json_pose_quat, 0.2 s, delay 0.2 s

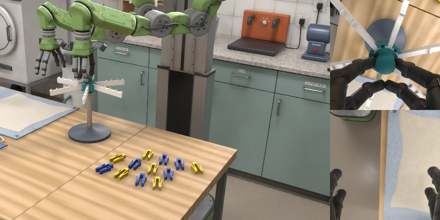R 346 -474 165, 0 0 -100, 100 7 0, 126, tips 18 -74 147, 18 74 147, -18 74 147, -18 -74 147. L 534 -135 237, 0 0 -100, 95 32 0, 23, tips 18 20 146, 18 -19 146, -18 -6 142, -18 7 142. Base. Camera 1740 828 741, -83 -42 -38, -47 88 5
{"right": {"position": [0.346, -0.474, 0.165], "rotation": [0.002, -0.681, -0.732, -0.001], "gripper": 0.126, "thumb": [0.018, -0.074, 0.147], "index": [0.018, 0.074, 0.147], "middle": [-0.018, 0.074, 0.147], "ring": [-0.018, -0.074, 0.147]}, "left": {"position": [0.534, -0.135, 0.237], "rotation": [0.002, -0.585, -0.811, 0.001], "gripper": 0.023, "thumb": [0.018, 0.020, 0.146], "index": [0.018, -0.019, 0.146], "middle": [-0.018, -0.006, 0.142], "ring": [-0.018, 0.007, 0.142]}, "base": [0.000, 0.000, 0.000]}

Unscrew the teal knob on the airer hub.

{"right": {"position": [0.346, -0.474, 0.166]}, "left": {"position": [0.545, -0.122, 0.238], "rotation": [-0.001, -0.150, -0.989, 0.001], "gripper": 0.008, "thumb": [0.018, 0.008, 0.143], "index": [0.018, -0.005, 0.141], "middle": [-0.018, -0.005, 0.142], "ring": [-0.018, 0.006, 0.142]}}
